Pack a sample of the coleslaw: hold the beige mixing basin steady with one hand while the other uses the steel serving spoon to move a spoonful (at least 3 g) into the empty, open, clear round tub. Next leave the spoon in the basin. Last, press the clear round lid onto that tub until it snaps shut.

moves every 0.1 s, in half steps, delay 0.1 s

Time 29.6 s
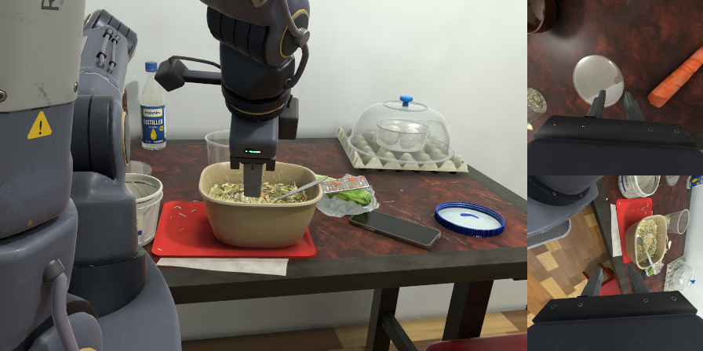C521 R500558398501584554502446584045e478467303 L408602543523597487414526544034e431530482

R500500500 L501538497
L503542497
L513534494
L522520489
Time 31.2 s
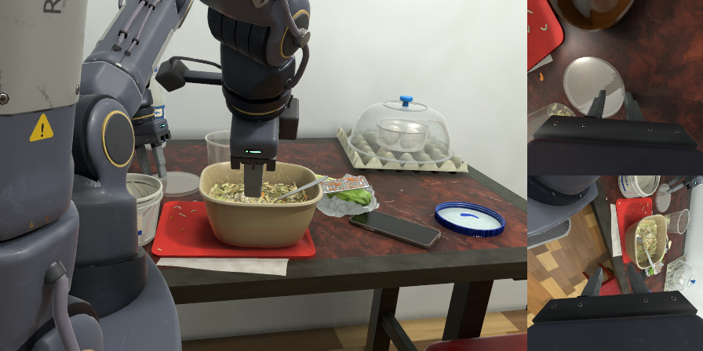C521 R500558398501584554502446584045e478467303 L445612525523597488414526545034e459509474

L527498485500502500500
L515498493500506500500
L505496503502514499500e508508504
L501496510502522499500
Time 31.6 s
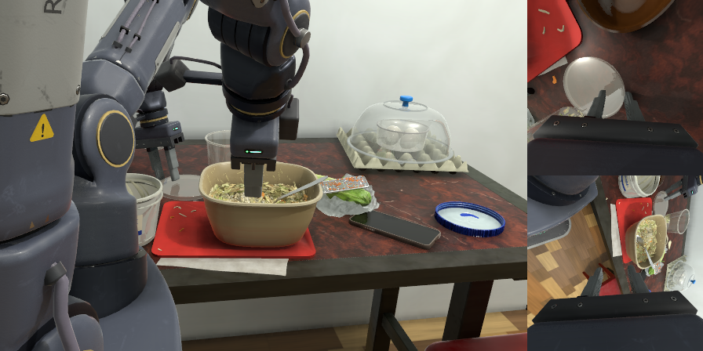C521 R500558398501584554502446584045e478467303 L451612521523597488415526546034e462507472

L502496514503530497500
L506498513503534497500
L510498512505536494500
L512498513506536494500
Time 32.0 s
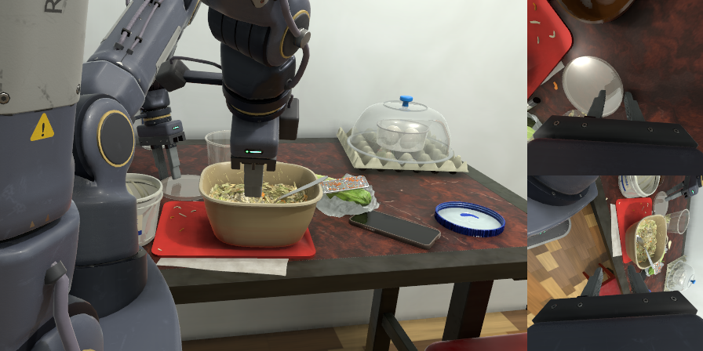C521 R500558398501584554502446584045e478467303 L452611524521597485426526563034e462509473

L512498511506536494500
L514498510506538492500
L515498508505536490500
L515498508507534489500
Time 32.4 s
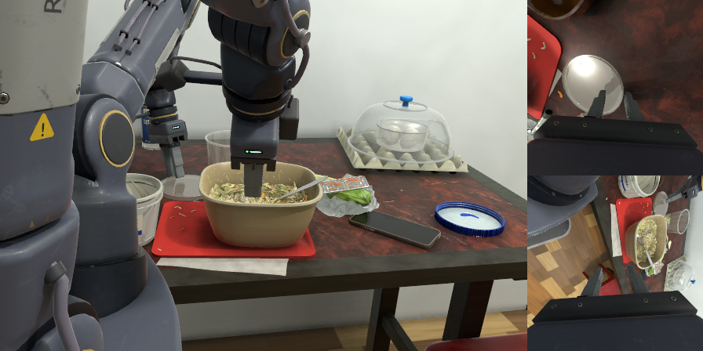C521 R500558398501584554502446584045e478467303 L455611527522596483447526581034e461511474

L516498505507536487500
L516498503505536490500
L515500501503534491500
L517498501502534493500
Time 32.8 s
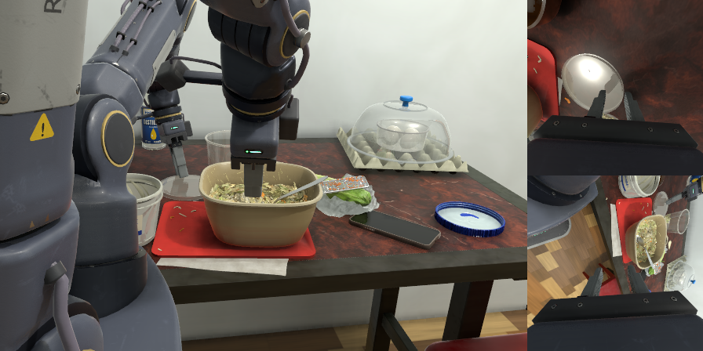C521 R500558398501584554502446584045e478467303 L458611528525595481472526592034e459513476

L513500500501528496500
L510500499501518496500
L504498499501508497500
hold
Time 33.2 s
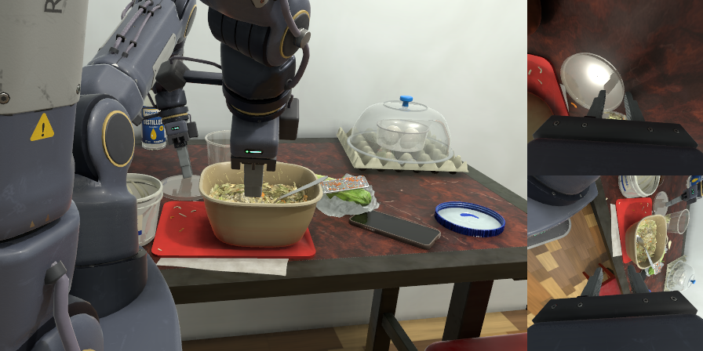C521 R500558398501584554502446584045e478467303 L462612529525594477492526596034e459515477

L499496498500500500500
hold
hold
hold
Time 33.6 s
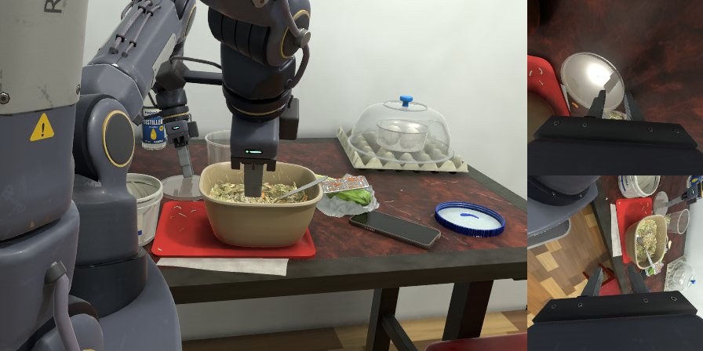C521 R500558398501584554502446584045e478467303 L462612529525594477493526596034e459515477

hold
hold
hold
hold
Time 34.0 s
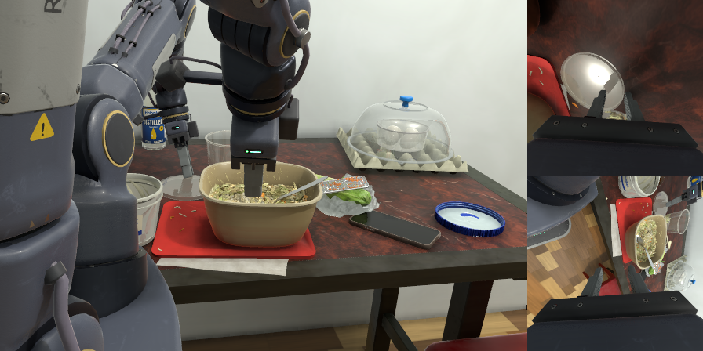C521 R500558398501584554502446584045e478467303 L462612529525594477493526596034e459515477

hold
hold
hold
hold
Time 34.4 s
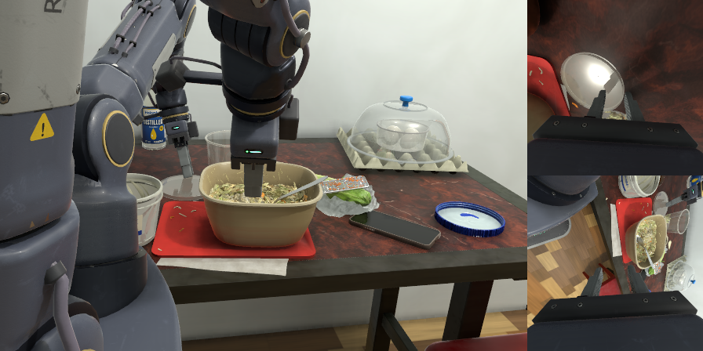C521 R500558398501584554502446584045e478467303 L462612529525594477493526596034e459515477

hold
hold
hold
hold
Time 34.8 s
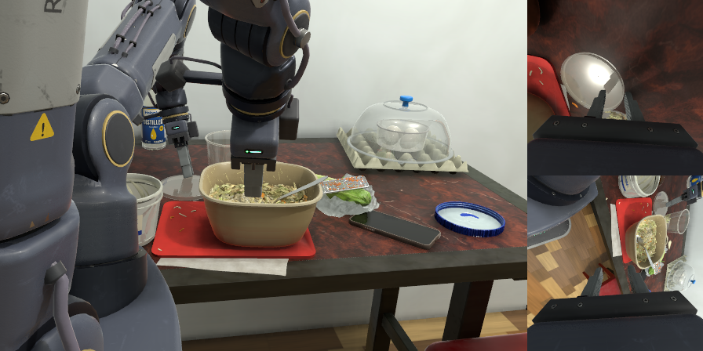C521 R500558398501584554502446584045e478467303 L462612529525594477493526596034e459515477

hold
hold
hold
hold
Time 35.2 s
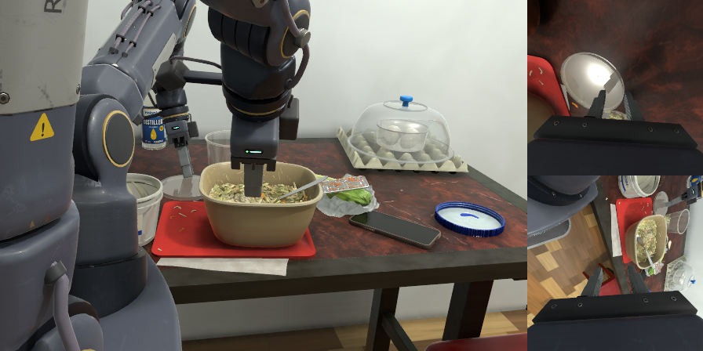C521 R500558398501584554502446584045e478467303 L462612529525594477493526596034e459515477

hold
hold
hold
hold
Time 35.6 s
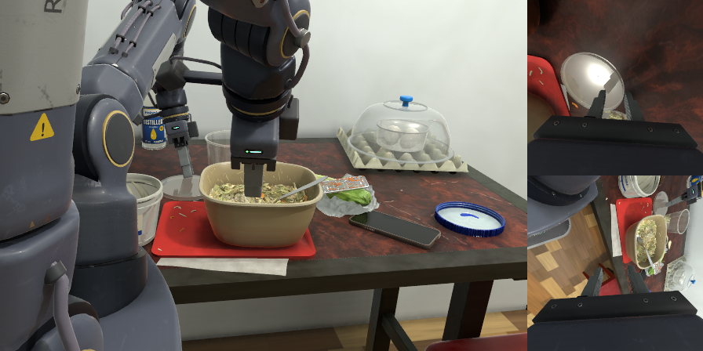C521 R500558398501584554502446584045e478467303 L462612529525594477493526596034e459515477

hold
hold
hold
hold
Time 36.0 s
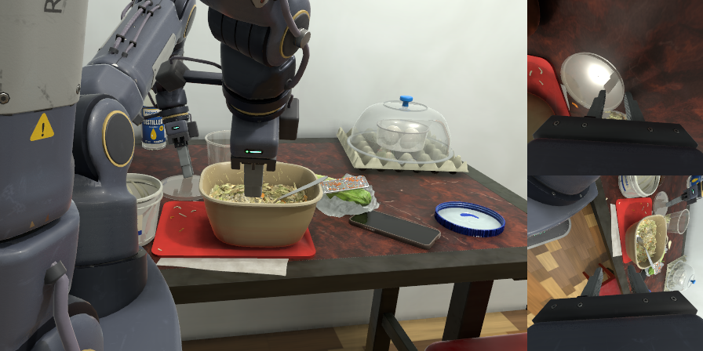C521 R500558398501584554502446584045e478467303 L462612529525594477493526596034e459515477

L499498496
L498500494
L499500490
L500500487
L500500487
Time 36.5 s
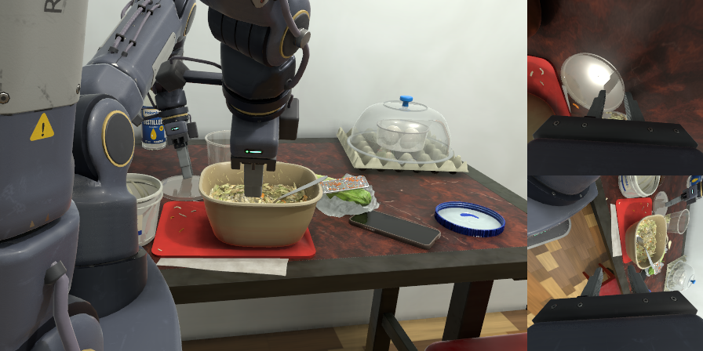C521 R500558398501584554502446584045e478467303 L462612528525594477493526596034e459514476

L500500487
L500500485
L500500485
L499498498500500500500
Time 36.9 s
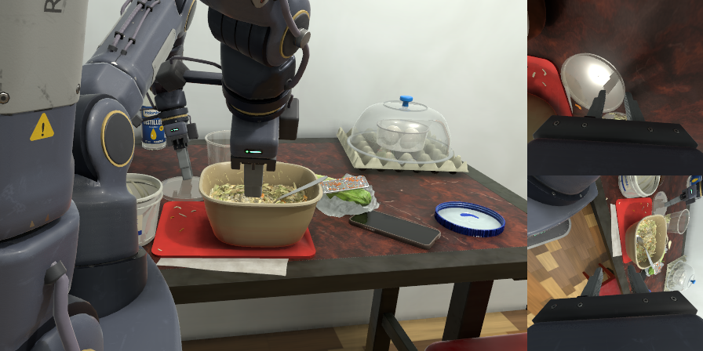C521 R500558398501584554502446584045e478467303 L462612526525594477493525597034e459513476

hold
hold
hold
hold
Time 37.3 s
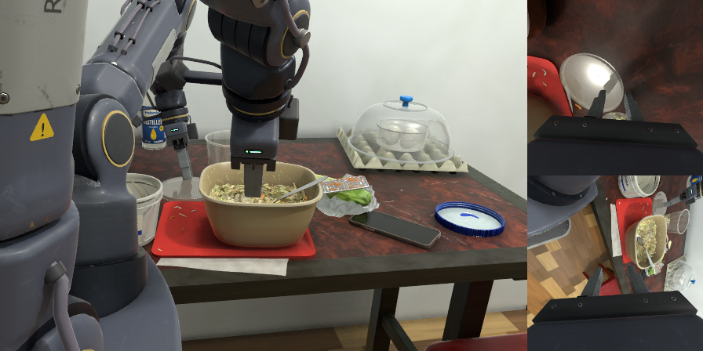C521 R500558398501584554502446584045e478467303 L462612526525594477493525596034e459513476

hold
hold
hold
hold
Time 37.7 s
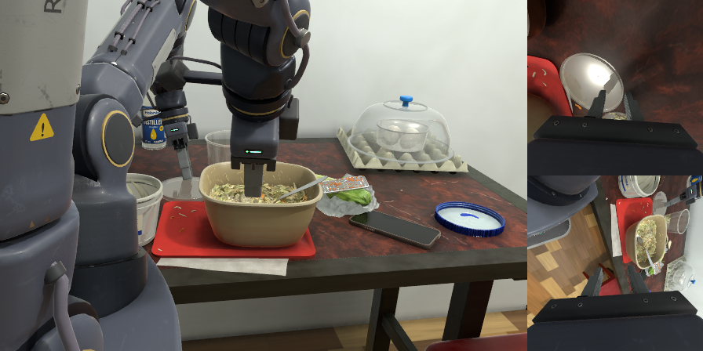C521 R500558398501584554502446584045e478467303 L462612526525594477493525596034e459513476

hold
hold
hold
hold
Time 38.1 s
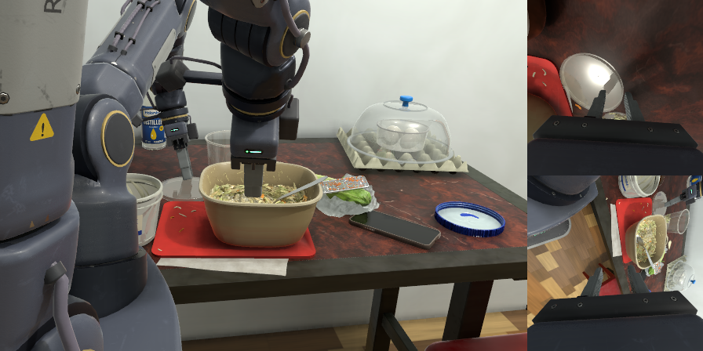C521 R500558398501584554502446584045e478467303 L462612526525594477493525596034e459513476

hold
hold
hold
hold
hold
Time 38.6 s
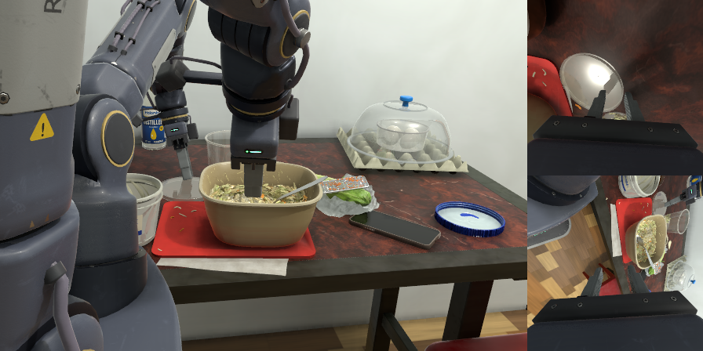C521 R500558398501584554502446584045e478467303 L462612526525594477493525596034e459513476

hold
hold
hold
hold
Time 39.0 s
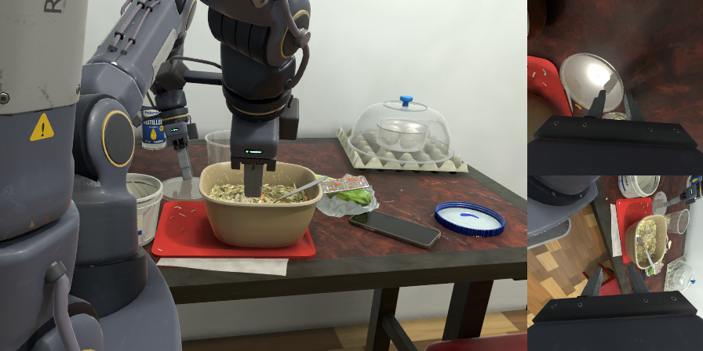C521 R500558398501584554502446584045e478467303 L462612526525594477493525596034e459513476

hold
hold
hold
hold
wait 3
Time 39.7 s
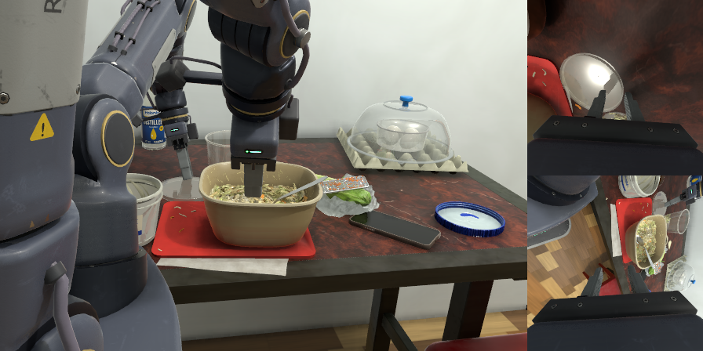C521 R500558398501584554502446584045e478467303 L462612526525594477493525596034e459513476

hold
hold
hold
hold
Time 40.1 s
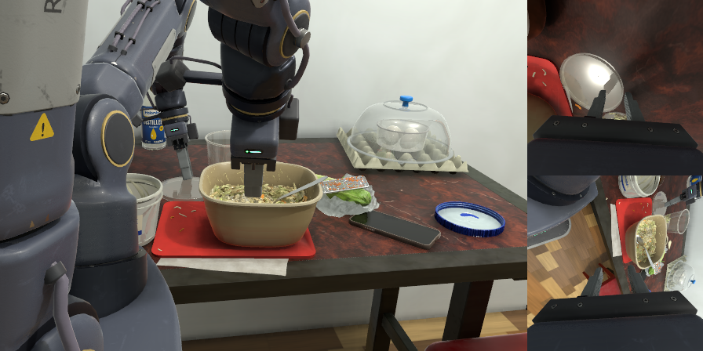C521 R500558398501584554502446584045e478467303 L462612526525594477493525596034e459513476

hold
hold
hold
L499500496
L500500494
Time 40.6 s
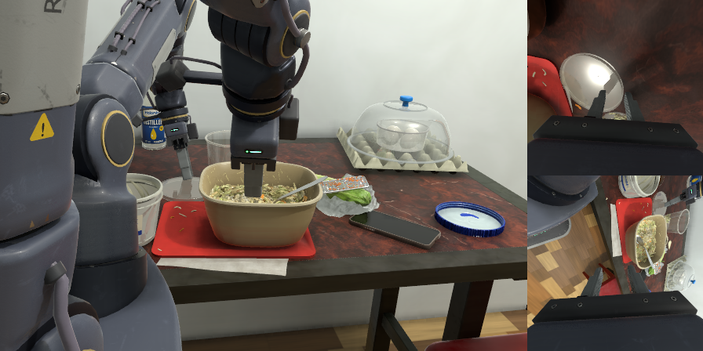C521 R500558398501584554502446584045e478467303 L462612526525594477493525596034e459513476

L499500490
L500500487
L501500489
L501500491
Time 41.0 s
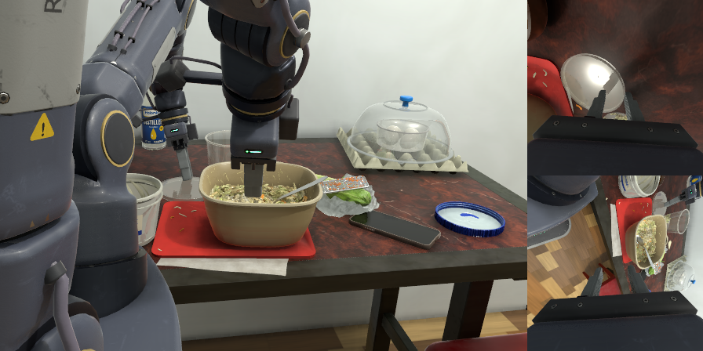C521 R500558398501584554502446584045e478467303 L462612525525594478493525597034e459512475

L500500494
hold
hold
hold
hold
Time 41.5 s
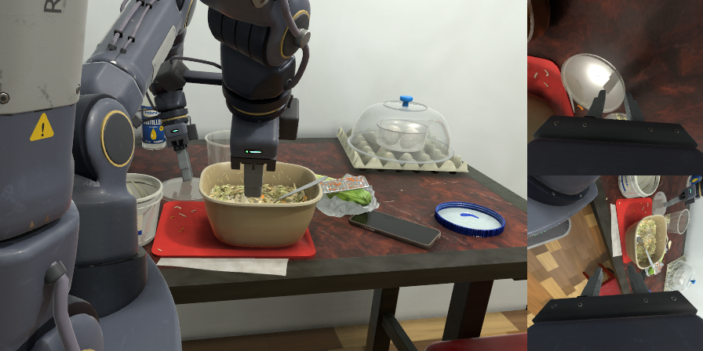C521 R500558398501584554502446584045e478467303 L462612524525594478493525597034e460511475

hold
hold
hold
hold
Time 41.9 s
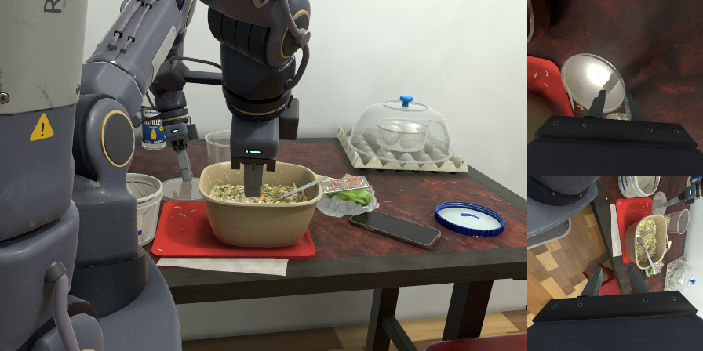C521 R500558398501584554502446584045e478467303 L462612524525594478493525597034e460511475

hold
hold
hold
hold
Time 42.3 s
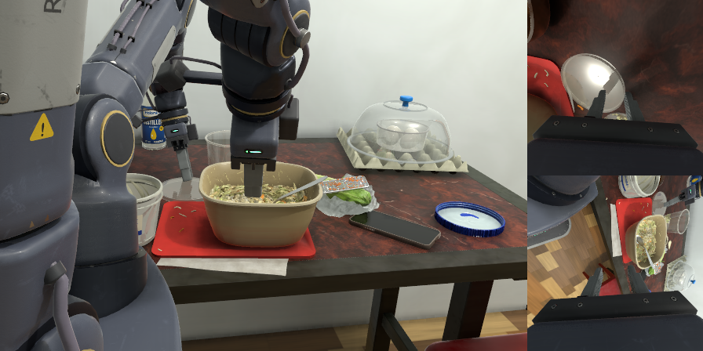C521 R500558398501584554502446584045e478467303 L462612524525594478493525597034e460511475

hold
hold
hold
hold
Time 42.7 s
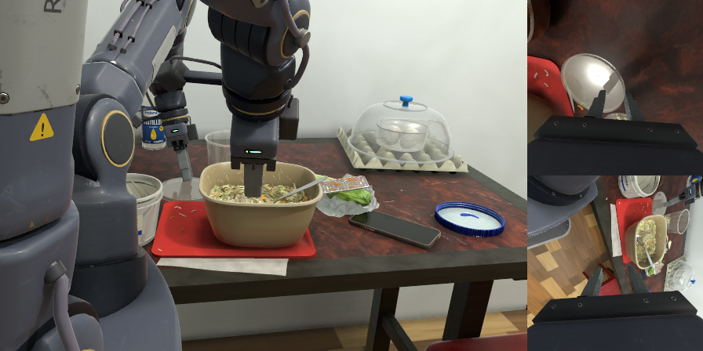C521 R500558398501584554502446584045e478467303 L462612524525594478493525597034e460511475

hold
hold
hold
hold
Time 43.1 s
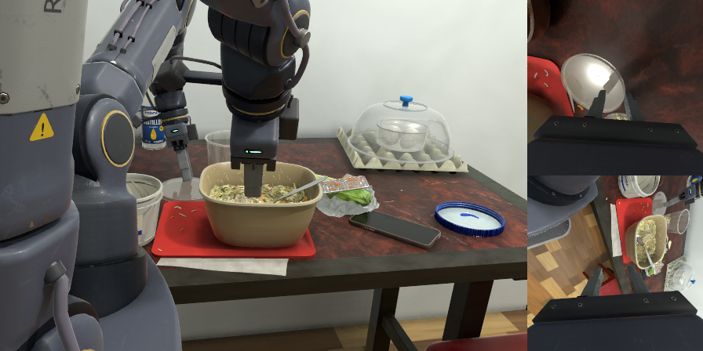C521 R500558398501584554502446584045e478467303 L462612524525594478493525597034e460511475

L501498496
L500496494500502500500
L500488494504502501500
L498480494511502501500
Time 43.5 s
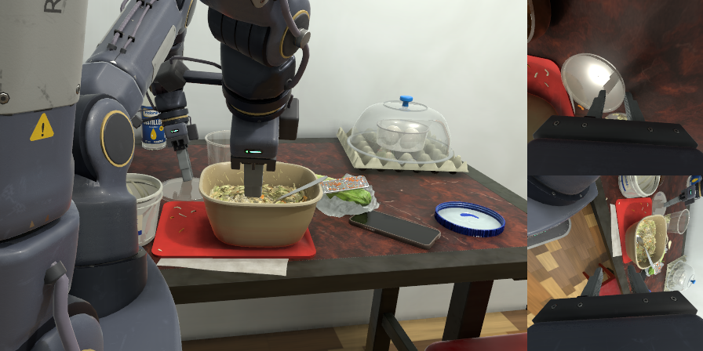C521 R500558398501584554502446584045e478467303 L462612524524594477493525597034e460511474

L499470492518500503500
L501464489523500505500
L500460487525500511500
L501458483526502517500
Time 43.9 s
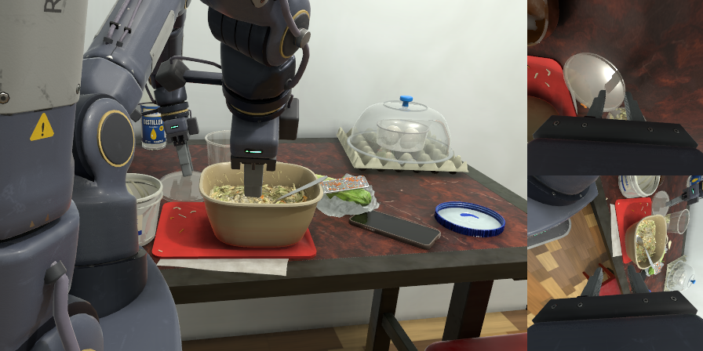C521 R500558398501584554502446584045e478467303 L462607523522597488493514599034e460502469

L500458479528502521500
L501460477528500523500
L500462475528498523500
L502462472529498520500
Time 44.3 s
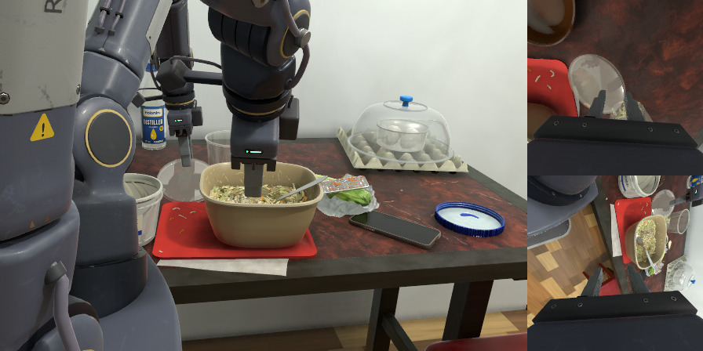C521 R500558398501584554502446584045e478467303 L463599519509599508494493600034e462488456

L500464468532498515500
L500466466532498509500
L501472464531498505500
L502476461530500503500
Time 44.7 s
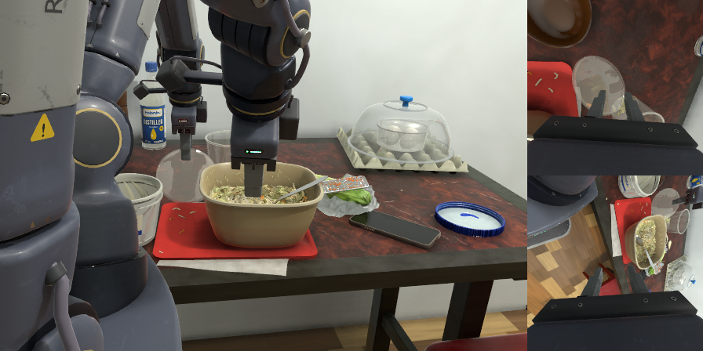C521 R500558398501584554502446584045e478467303 L463591513498595531494469595034e461478442

L505480456530500503500
L504482455530500503500
L504486453530500503500
L502490453528500504500
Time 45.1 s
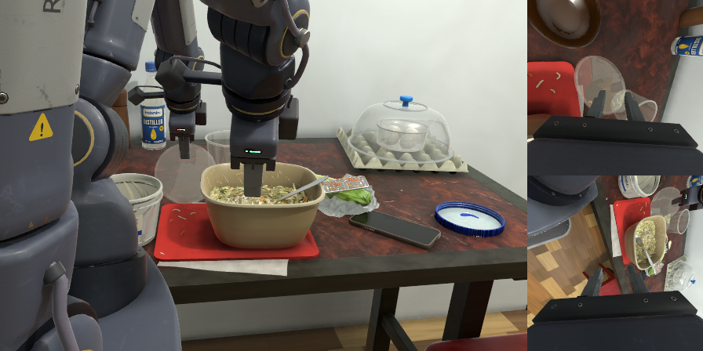C521 R500558398501584554502446584045e478467303 L464587505497586552494448585034e465473429

L501494456527500504500
L500498460524500503500e562516465
L499502469517500501500e546516479
L497504478511500503500e534514487
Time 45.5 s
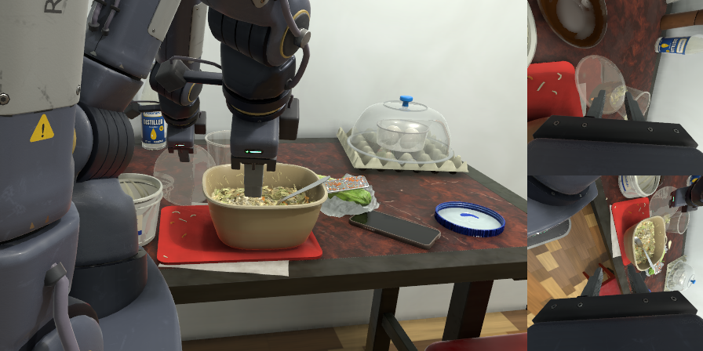C521 R500558398501584554502446584045e478467303 L465585497496573568495432573035e479475418

L496506487e520510496
hold
hold
hold
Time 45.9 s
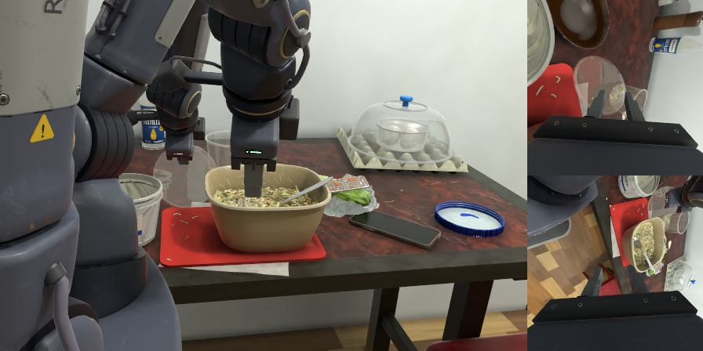C521 R500558398501584554502446584045e478467303 L465585494496569573496427568035e484477416

hold
hold
hold
hold
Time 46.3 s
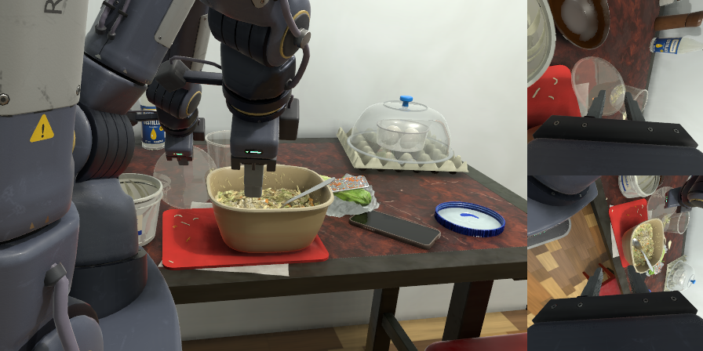C521 R500558398501584554502446584045e478467303 L464585494496569572496428569034e484477416

hold
hold
hold
hold
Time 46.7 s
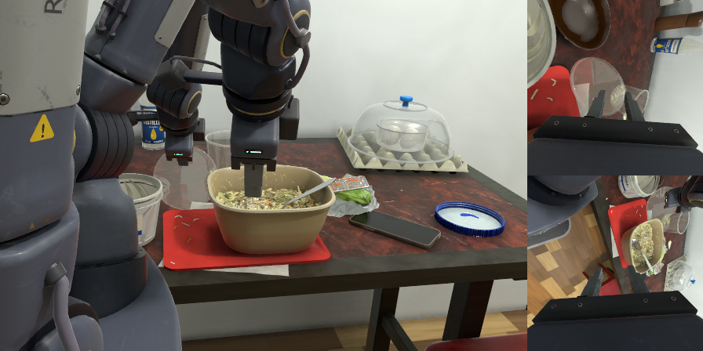C521 R500558398501584554502446584045e478467303 L464585494496569572496428569034e484477416

hold
hold
hold
hold
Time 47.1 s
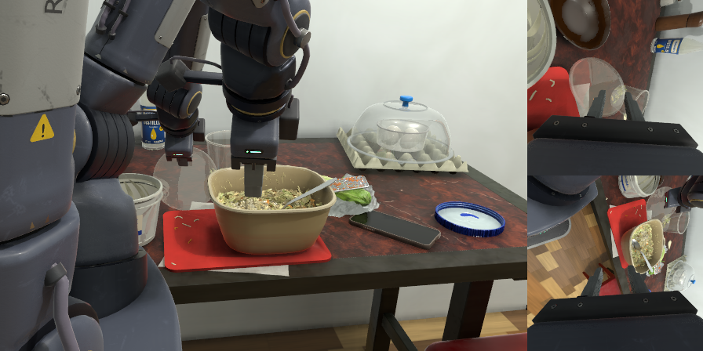C521 R500558398501584554502446584045e478467303 L464585494495570572496428569034e484477417

hold
hold
hold
hold
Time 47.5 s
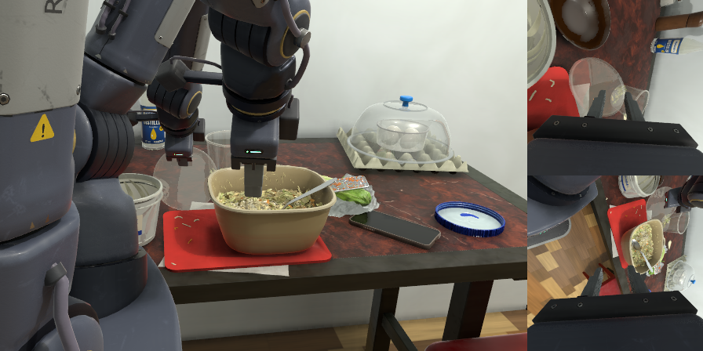C521 R500558398501584554502446584045e478467303 L464585494495570572496428570034e484477417

hold
hold
hold
hold
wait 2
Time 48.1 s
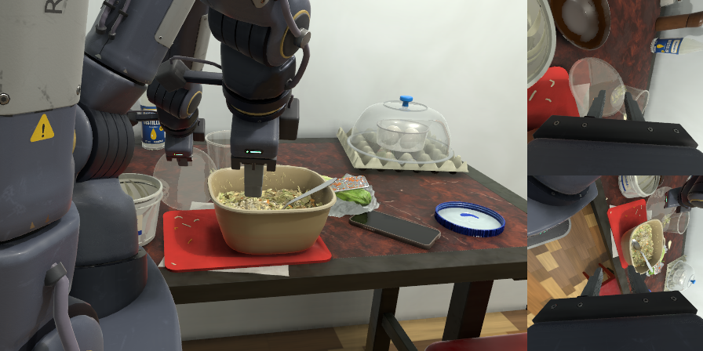C521 R500558398501584554502446584045e478467303 L464585494495570572496428570034e484477417

hold
hold
hold
hold
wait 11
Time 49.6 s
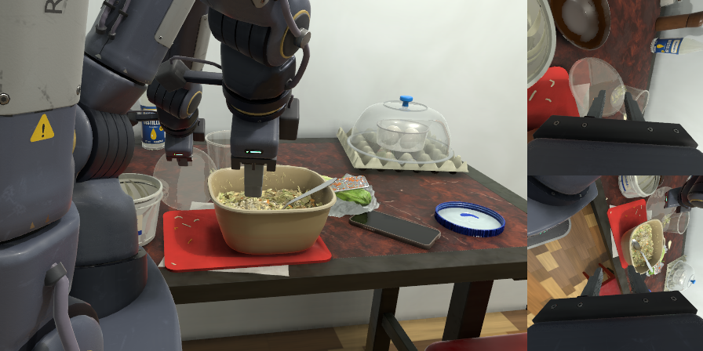C521 R500558398501584554502446584045e478467303 L464585494495570572496428570034e484477417

hold
hold
hold
hold
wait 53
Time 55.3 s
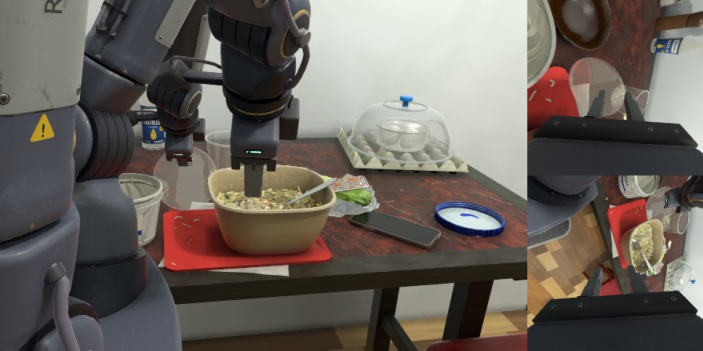C521 R500558398501584554502446584045e478467303 L464585494495570572496428570034e484477417

hold
hold
hold
hold
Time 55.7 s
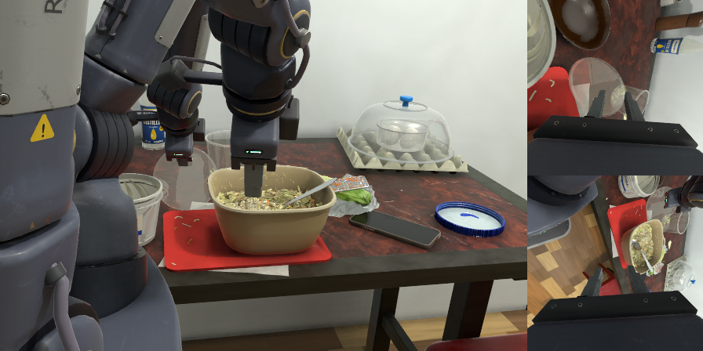C521 R500558398501584554502446584045e478467303 L464585494495570572496428570034e484477417

hold
hold
hold
hold
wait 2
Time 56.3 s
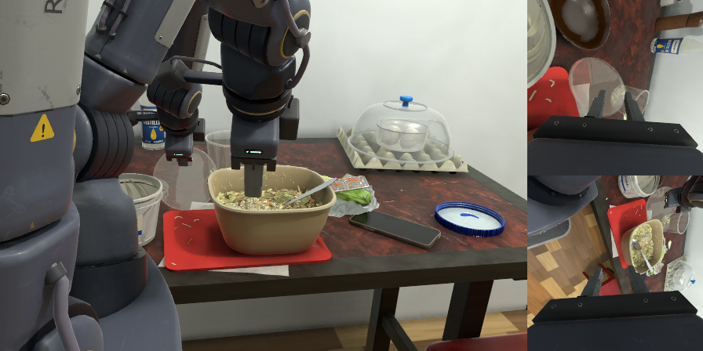C521 R500558398501584554502446584045e478467303 L464585494495570572496428570034e484477417

hold
hold
hold
hold
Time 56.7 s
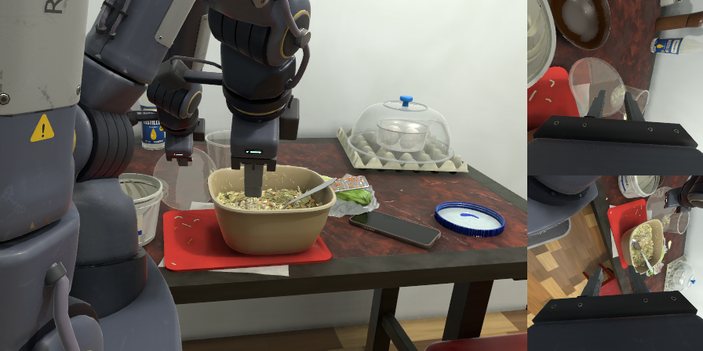C521 R500558398501584554502446584045e478467303 L464585494495570572496428570034e484477417

hold
hold
hold
hold
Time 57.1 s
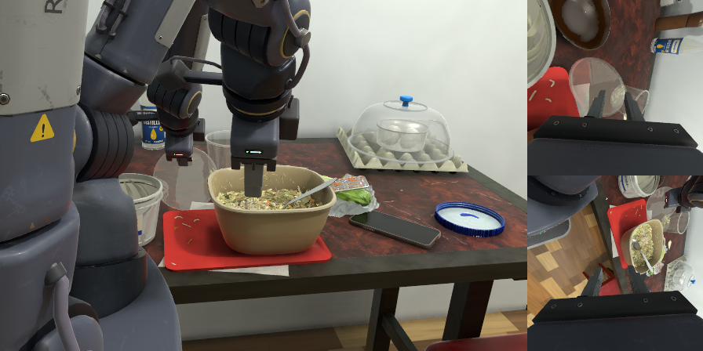C521 R500558398501584554502446584045e478467303 L464585494495570572496428570034e484477417

hold
hold
hold
hold
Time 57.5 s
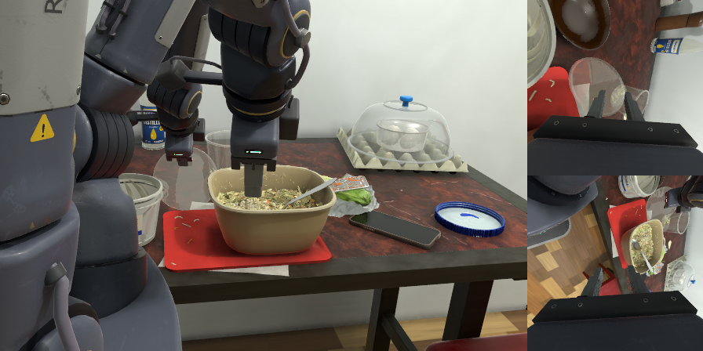C521 R500558398501584554502446584045e478467303 L464585494495570572496428570034e484477417

hold
hold
hold
hold
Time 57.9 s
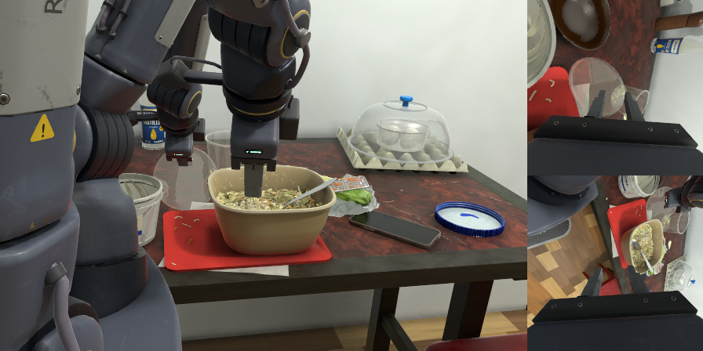C521 R500558398501584554502446584045e478467303 L464585494495570572496428570034e484477417

hold
hold
hold
hold
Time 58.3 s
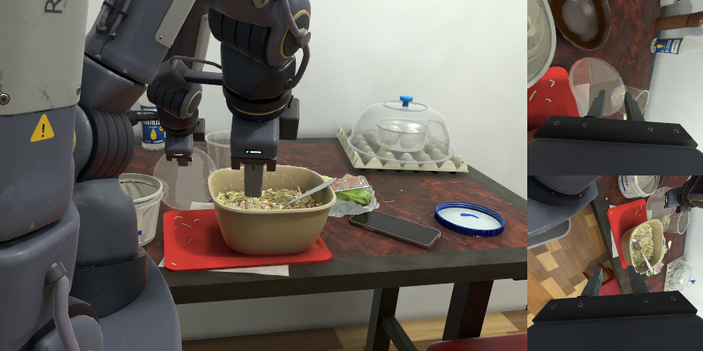C521 R500558398501584554502446584045e478467303 L464585494495570572496428570034e484477417

hold
hold
hold
hold
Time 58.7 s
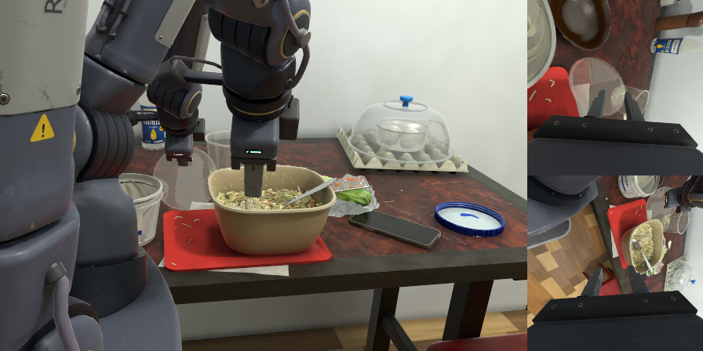C521 R500558398501584554502446584045e478467303 L464585494495570572496428570034e484477417

hold
hold
hold
hold
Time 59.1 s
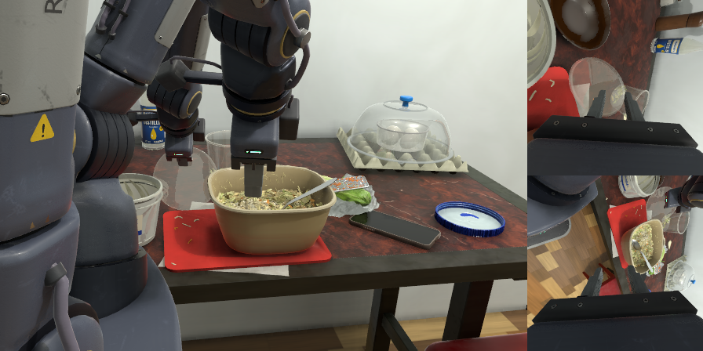C521 R500558398501584554502446584045e478467303 L464585494495570572496428570034e484477417

hold
hold
hold
hold
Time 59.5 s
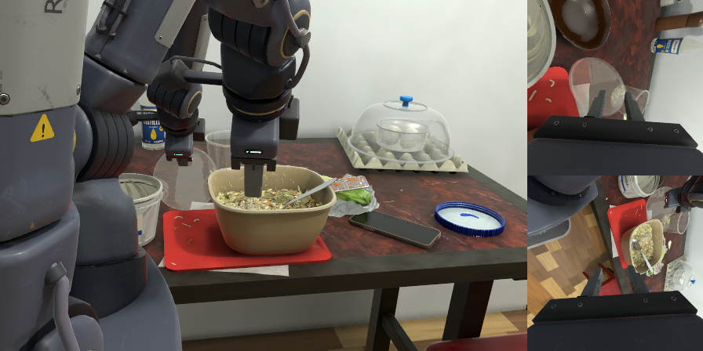C521 R500558398501584554502446584045e478467303 L464585494495570572496428570034e484477417

hold
hold
hold
hold
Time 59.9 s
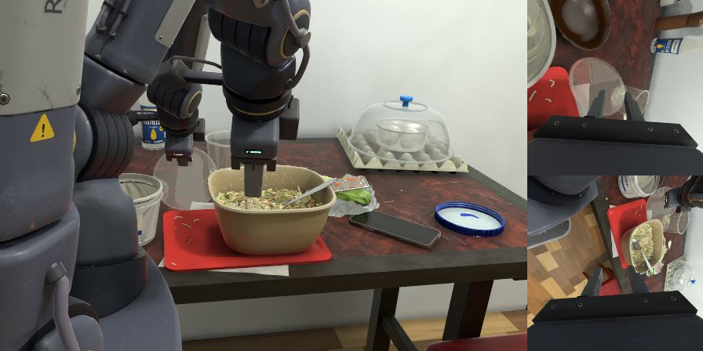C521 R500558398501584554502446584045e478467303 L464585494495570572496428570034e484477417

hold
hold
hold
hold
